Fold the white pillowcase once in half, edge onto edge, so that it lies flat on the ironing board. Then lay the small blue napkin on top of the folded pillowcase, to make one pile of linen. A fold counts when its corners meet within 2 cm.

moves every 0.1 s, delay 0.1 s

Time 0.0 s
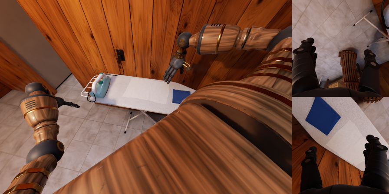C553 R549616382500600500417500444126t500425645i523574647m500574647r477574647e612535328 L359654333500600500583500556126t500576645i523426647m500426647r477426647e407606263

hold
Ri500503499r500503499
Ri500511495r500511495
Ri500517491r500517491
Ri500519489r500519489
Ri500514491r500514491
Ri500512491r500512491
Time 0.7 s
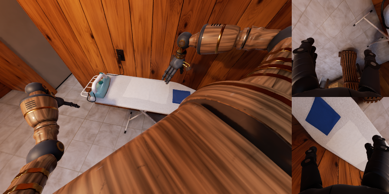C553 R549616382500600500417500444126t500425645i523588640m500574647r477588640e612535328 L359654333500600500583500556126t500576645i523426647m500426647r477426647e407606263

Ri500509493r500509493
hold
Ri500504497r500504497
hold
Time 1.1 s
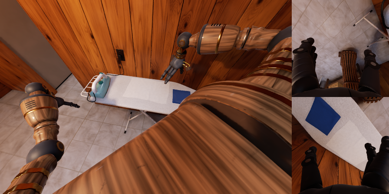C553 R549616382500600500417500444126t500424645i523602630m500574647r477602630e612535328 L359654333500600500583500556126t500576645i523426647m500426647r477426647e407606263

R498500500500500501500
R496502500500501503500
R494503500500502505500
R491505501500503506500
R488506502501503508500
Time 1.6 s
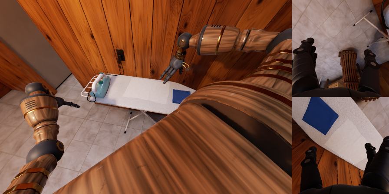C553 R547617383496600500416497445126t500424645i523603629m500574647r477603629e613538327 L359654333500600500583500556126t500576645i523426647m500426647r477426647e407606263

R485506502501504510500 L500499499
R481506502500505512500
R479506503500506513500
R477506504500507515500
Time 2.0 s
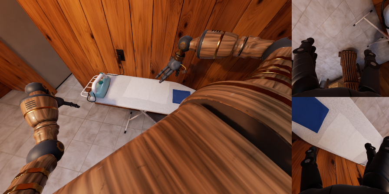C553 R540619383481598501415484450126t500424645i523603629m500574647r477603629e614543327 L359654333500600500583500556126t500576645i523426647m500426647r477426647e407606263

R474505505500508517500e507534494
R472504506500508518500
R471503506500509519500
R470501507500510520500
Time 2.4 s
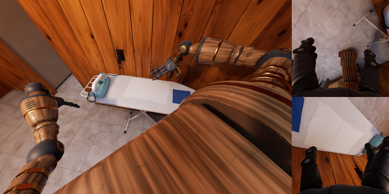C553 R529621386459591504416464460126t500424645i523603629m500574647r477603629e616555325 L359654333500600500583500556126t500576645i523426647m500426647r477426647e407606263

R469498509499511522500
R469496510498512523500
R469494511498513524500 L500500500
R471492513497514524500
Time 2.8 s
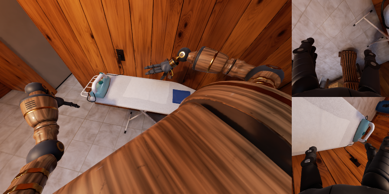C553 R515620389433573512426437475126t500424645i523603629m500574647r477603629e616569323 L359654333500600500583500556126t500576645i523426647m500426647r477426647e407606263

R474490514497515525500
R475488515496515525500
R478487516495515526500
R481486517495516526500
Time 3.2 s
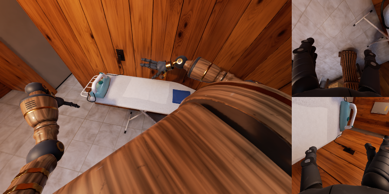C553 R503616396415546526451413493126t500424645i523603629m500574647r477603629e612586319 L359654333500600500583500556126t500576645i523426647m500426647r477426647e407606263

R485487517494517526500
R488488517493517526500
R492490518492517526500
R494491517491517526500
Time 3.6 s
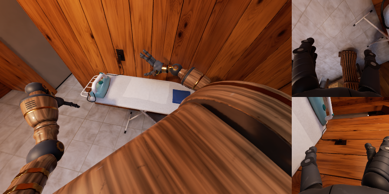C553 R496609404412515544489401510126t500424645i523603629m500574647r477603629e605603314 L359654333500600500583500556126t500576645i523426647m500426647r477426647e407606263

R497494516490517526500
R499497516490516525500
R501500515490516524500
R502504513489516523500
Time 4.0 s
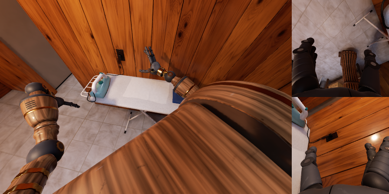C553 R495606412425490565531408522126t500424645i523603629m500574647r477603629e593618308 L359654333500600500583500556126t500576645i523426647m500426647r477426647e407606263

R503507510488515523500
R503510508488515522500
R503513507488515521500
R502515505488514520500
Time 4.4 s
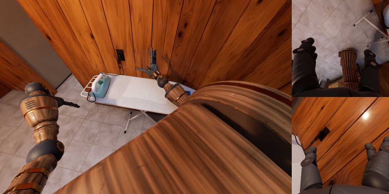C553 R496609418447481583566429526126t500424645i523603629m500574647r477603629e579629302 L359654333500600500583500556126t500576645i523426647m500426647r477426647e407606263

R501516502488513518500
R500518500488512517500
R498519498489511516500
R497519496489510515500
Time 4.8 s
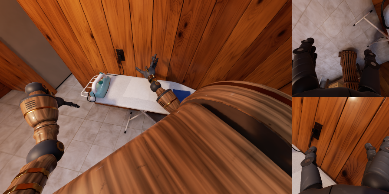C553 R497616419470486594587456521126t500424645i523603629m500574647r477603629e565636296 L359654333500600500583500556126t500576645i523426647m500426647r477426647e407606263

R496519495489509514500
R495518495489509513500
R494517494490508511500
R494516493491507510500
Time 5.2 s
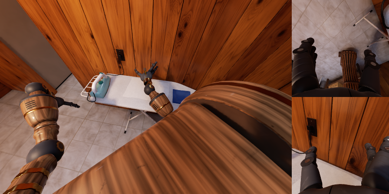C553 R496625418486497599597479513126t500424645i523603629m500574647r477603629e553639290 L359654333500600500583500556126t500576645i523426647m500426647r477426647e407606263

R494515493492506509500
R494512493493505508500
R495510493494504506500
R496508495495503505500
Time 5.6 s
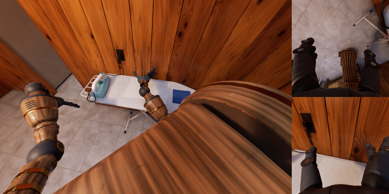C553 R494632415495508600600494506126t500424645i523603629m500574647r477603629e545640287 L359654333500600500583500556126t500576645i523426647m500426647r477426647e407606263

R496506496497503504500
R497504497498502502500
R499502498498501501500
hold
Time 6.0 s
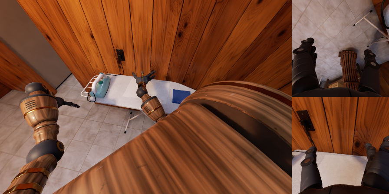C553 R492635413498513599600500502126t500424645i523603629m500574647r477603629e541640285 L359654333500600500583500556126t500576645i523426647m500426647r477426647e407606263

hold
R499505503496502502500t500505500m500495500
R498512506492504504500t500512500m500488500
R497517507489506505500
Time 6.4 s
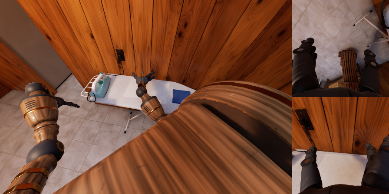C553 R492636413500516599600502500126t500425645i523603629m500573647r477603629e539640286 L359654333500600500583500556126t500576645i523426647m500426647r477426647e407606263

R495520507486508505500t500510499m500489499
R493522506483508506500t500508499m500489499
R491521504483506506500t500507500m500489500
R489520501483505505500t500506500m500488500
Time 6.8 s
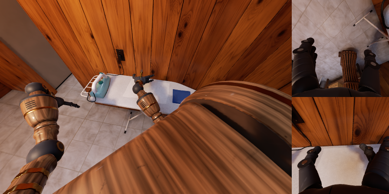C553 R490645416508536593599509489101t500438645i523603629m500558647r477603629e533638292 L359654333500600500583500556126t500576645i523426647m500426647r477426647e407606263

R487519498482505505500t500506500m500487500
R485517496482505505500t500507500m500488500
R484515493482504504500t500508500m500488500
R482513491482503504500t500509500m500488500
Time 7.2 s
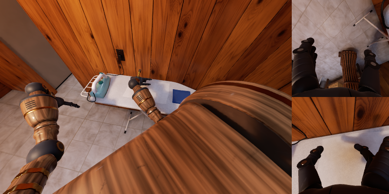C553 R484655416511559580597512478080t500445645i523603629m500543646r477603629e525635299 L359654333500600500583500556126t500576645i523426647m500426647r477426647e407606263

R480511489482502504500t500509500m500488500
R480509487481501504500t500510500m500488500
R479507485481500503500t500510500m500488500
R478504483481499503500t500509500m500489500
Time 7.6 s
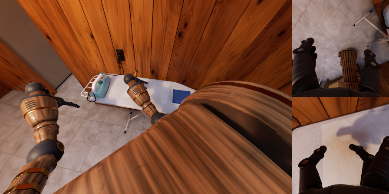C553 R476661410509579561595511471058t500454645i523603629m500530647r477603629e518630305 L359654333500600500583500556126t500576645i523426647m500426647r477426647e407606263

R478501481481499503500t500511500m500495500
R478498479481498503500t500512500m500496500
R478495478481497502500t500512500
R479492477482497502500t500513499
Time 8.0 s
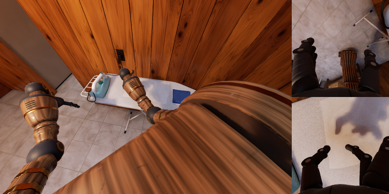C553 R466662402504593536595507471038t500465645i523603629m500521647r477603629e512624312 L359654333500600500583500556126t500576645i523426647m500426647r477426647e407606263

R479490477482496502500t500503499m500495499
R482489479484496502500t500510497i500497502m500483494r500497502
R485489482487496501500t500505500i500499500m500501500r500499500
R490492486490497501500t500509498i500498502m500491497r500498502
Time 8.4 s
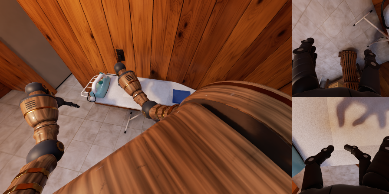C553 R457658391501599511597502475022t500474644i523602630m500515645r477602630e506617317 L359654333500600500583500556126t500576645i523426647m500426647r477426647e407606263

R494493491493498501500t500500501i500502498m500509503r500502498
R497497496t500500501
Rt500499501
hold
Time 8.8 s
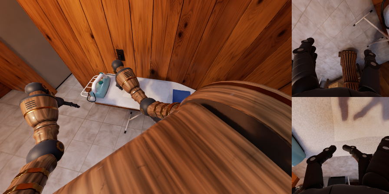C553 R453656387500600501598501478018t500479644i523601631m500515646r477601631e504614319 L359654333500600500583500556126t500576645i523426647m500426647r477426647e407606263

R501499500i500502498r500502498
Rr500502498
Ri500502498
Rr500505496
hold
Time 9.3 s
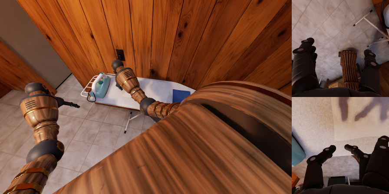C553 R453656387499600501598501478022t500479645i523597634m500519647r477597634e504614319 L359654333500600500583500556126t500576645i523426647m500426647r477426647e407606263

Ri500502498
Ri500503497
Rr500502498
hold
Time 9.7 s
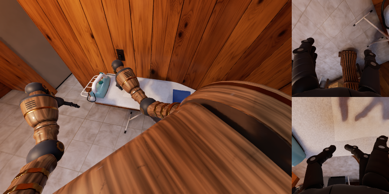C553 R454656387499600501598501478022t500479645i523595635m500519647r477601630e504614319 L359654333500600500583500556126t500576645i523426647m500426647r477426647e407606262

R500499499 L500499500
R500504500i500505496r500502498 L501499501
R499512501499500500500
R498520502499500499500r500503497
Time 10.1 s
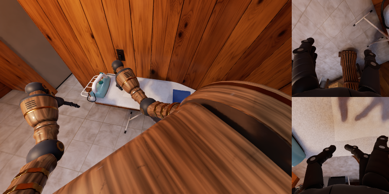C553 R453657387499600500597501478022t500479645i523596635m500519647r477600631e504614319 L360653333500600500583500556126t500576645i523426647m500426647r477426647e407606263

R497525502i500504496
R497525501i500504497
R498520500500500500500
R499514499i500504496 L499500499
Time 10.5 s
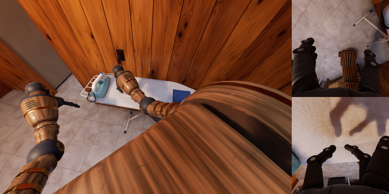C553 R452668388501600499597499478022t500479645i523600631m500519647r477601631e503613319 L360654333500600500583500556126t500576645i523426647m500426647r477426647e407606263

R500509499500500500500i500502498
R500506500
L501499500
hold
